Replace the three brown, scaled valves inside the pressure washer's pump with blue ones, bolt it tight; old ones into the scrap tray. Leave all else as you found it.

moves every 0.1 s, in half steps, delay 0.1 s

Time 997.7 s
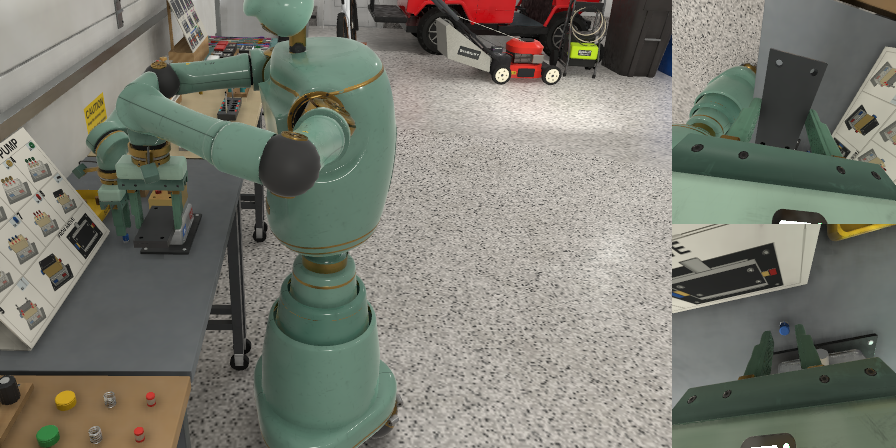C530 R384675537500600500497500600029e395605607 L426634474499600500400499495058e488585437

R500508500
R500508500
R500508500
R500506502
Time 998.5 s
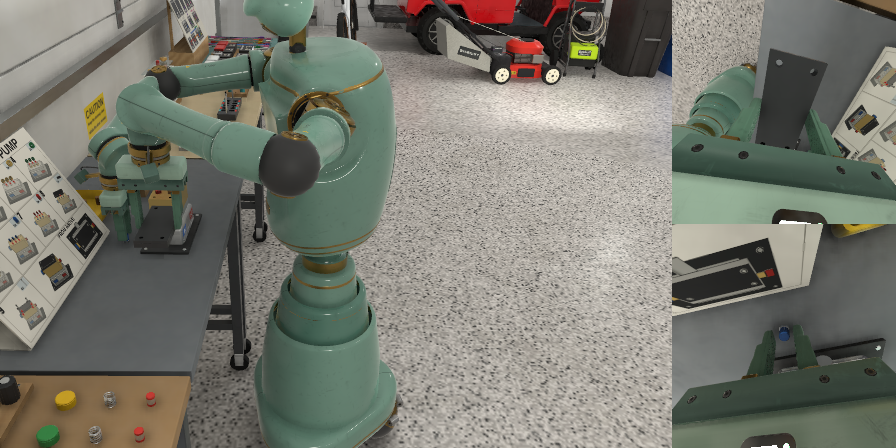C530 R384678537499600500497500600024e395607607 L426634474499600500400499495058e488585437

hold
R500498502500500500483
hold
hold
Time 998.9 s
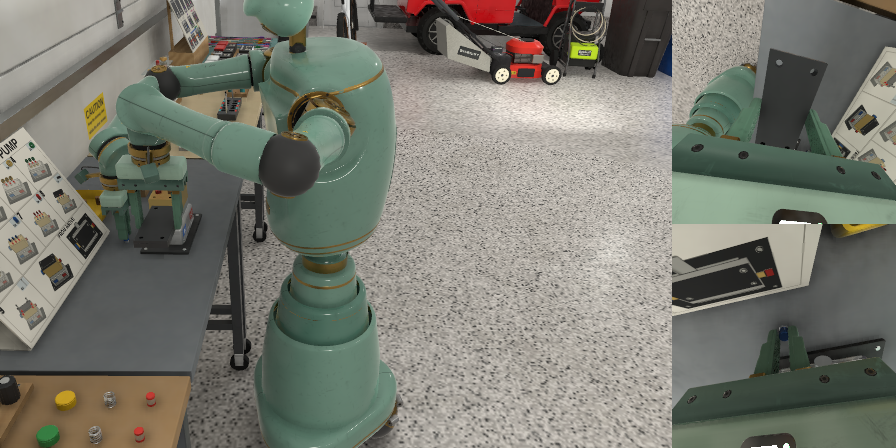C530 R384678537499600500497500600013e395607607 L426634474499600500400499495058e488585437

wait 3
R502488500
R502474500
R500454500
R500438500
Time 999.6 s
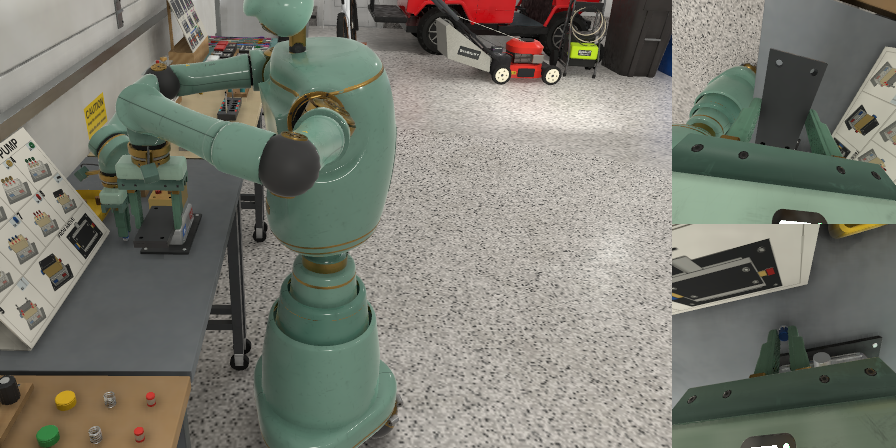C530 R384676537499600500497500600013e395605607 L426634474499600500400499495058e488585437

R500428502
R501426504
R503426504
R507426503
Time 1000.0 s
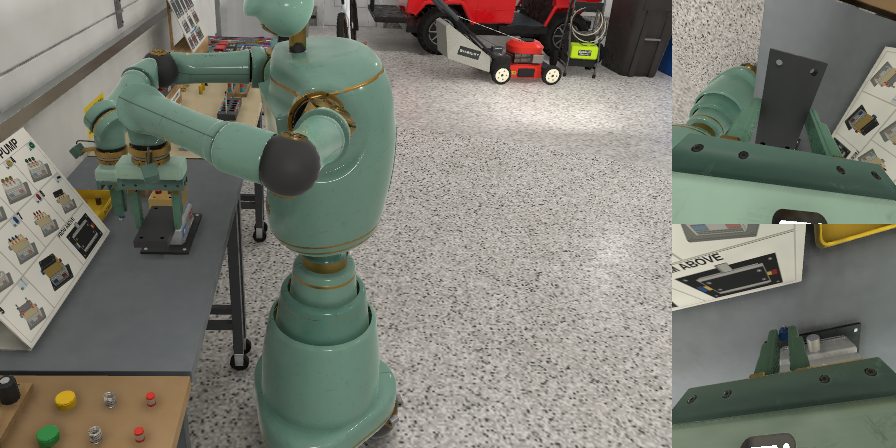C530 R384661537498600500497500600013e394596609 L426634474499600500400499495058e488585437

R517430503
R529436503
R540446505
R549456509500498498500
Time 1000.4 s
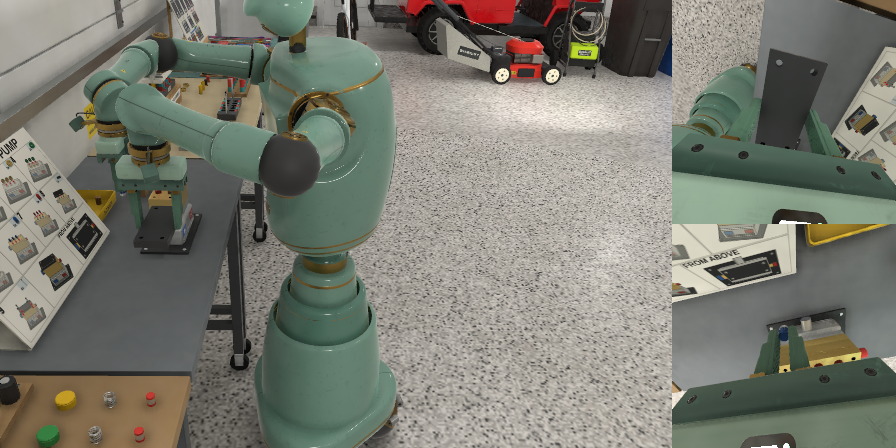C530 R387646538498600500497500600013e395586610 L426634474499600500400499495058e488585437

R556474518
R562490527
R563498533
R562500535
